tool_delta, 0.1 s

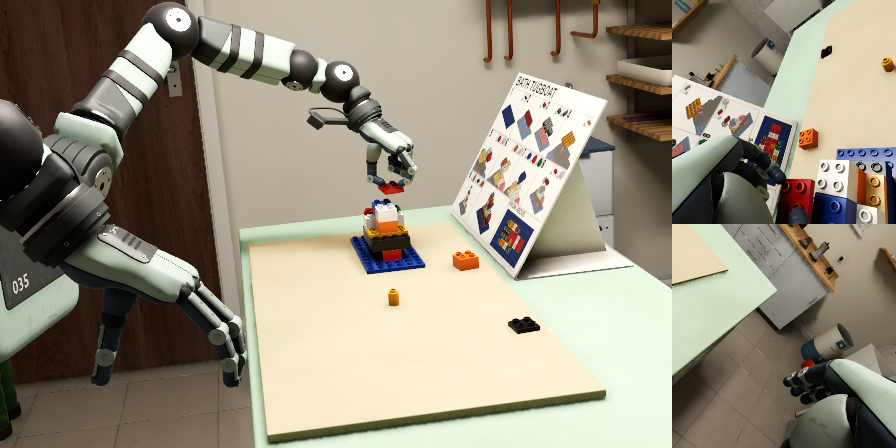R -149 276 634, 0 100 0, 100 0 -1, 81, tips 13 -10 103, 18 89 104, 3 89 105, -11 90 102. L 64 362 1502, 0 100 -3, -84 2 54, 17, tips 14 -19 91, 14 -58 92, 5 -38 53, -8 -37 48. Base. Camera 490, -2 27 96, 100 8 0

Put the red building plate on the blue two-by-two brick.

R500500500 L505513506500501511485t501488495i502512495m500500500r500500500 B500500500
